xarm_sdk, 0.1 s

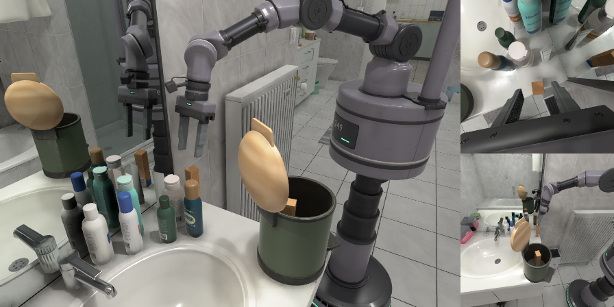R 713 89 191, 19 13 -97, 58 -82 1, 55. Camera 794 866 586, -22 -86 -47, -97 25 0
arm.set_servo_cartesian([713.5, 88.6, 191.2, 179.6, -13.5, 35.4])
arm.set_gripper_position(428)

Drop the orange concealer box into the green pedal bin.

arm.set_servo_cartesian([713.1, 89.7, 186.3, 179.5, -13.5, 35.1])
